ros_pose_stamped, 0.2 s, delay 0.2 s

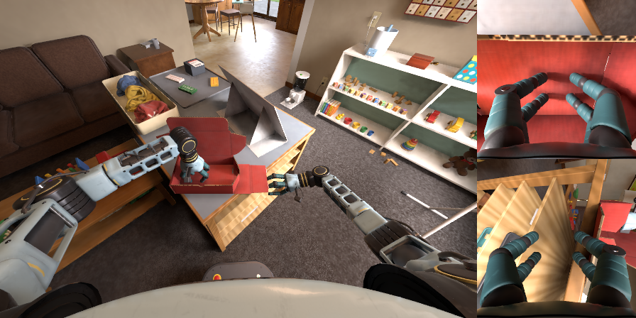R 452 -156 771, 5 91 -41, 1 41 91, 51, tips 19 -34 131, 19 34 131, -19 34 131, -19 -33 131. L 482 152 836, 1 1 -100, 5 100 1, 31, tips 18 27 130, 19 -21 129, -19 -20 129, -19 24 130. Base. Head -3 53. Camera 123 -5 1416, 61 -3 -79, -5 -100 0
right_pose: {position: {x: 0.4520, y: -0.1562, z: 0.7712}, orientation: {x: 0.020, y: 0.840, z: 0.543, w: 0.017}}
right_gripper: {position: 0.0510}
right_thumb: {thumb_x: 0.0186, thumb_y: -0.0336, thumb_z: 0.1308}
right_index: {index_x: 0.0186, index_y: 0.0336, index_z: 0.1309}
right_middle: {middle_x: -0.0186, middle_y: 0.0337, middle_z: 0.1311}
right_ring: {ring_x: -0.0186, ring_y: -0.0335, ring_z: 0.1310}
left_pose: {position: {x: 0.4818, y: 0.1519, z: 0.8362}, orientation: {x: 0.027, y: 1.000, z: 0.005, w: 0.003}}
left_gripper: {position: 0.0311}
left_thumb: {thumb_x: 0.0185, thumb_y: 0.0267, thumb_z: 0.1299}
left_index: {index_x: 0.0186, index_y: -0.0206, index_z: 0.1292}
left_middle: {middle_x: -0.0186, middle_y: -0.0204, middle_z: 0.1294}
left_ring: {ring_x: -0.0186, ring_y: 0.0236, ring_z: 0.1299}
base: {forward: 0.0000, left: 0.0000, turn_left: 0.000}
head: {pan: -0.051, tilt: 0.919}

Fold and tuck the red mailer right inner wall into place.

right_pose: {position: {x: 0.4526, y: -0.1531, z: 0.8292}, orientation: {x: 0.022, y: 0.848, z: 0.530, w: 0.015}}
right_gripper: {position: 0.0513}
right_thumb: {thumb_x: 0.0186, thumb_y: -0.0337, thumb_z: 0.1308}
right_index: {index_x: 0.0186, index_y: 0.0338, index_z: 0.1309}
right_middle: {middle_x: -0.0186, middle_y: 0.0340, middle_z: 0.1311}
right_ring: {ring_x: -0.0186, ring_y: -0.0342, ring_z: 0.1310}
left_pose: {position: {x: 0.4813, y: 0.1517, z: 0.8278}, orientation: {x: 0.026, y: 1.000, z: 0.001, w: 0.004}}
left_gripper: {position: 0.0378}
left_thumb: {thumb_x: 0.0184, thumb_y: 0.0270, thumb_z: 0.1308}
left_index: {index_x: 0.0186, index_y: -0.0260, index_z: 0.1309}
left_middle: {middle_x: -0.0186, middle_y: -0.0261, middle_z: 0.1311}
left_ring: {ring_x: -0.0186, ring_y: 0.0263, ring_z: 0.1306}
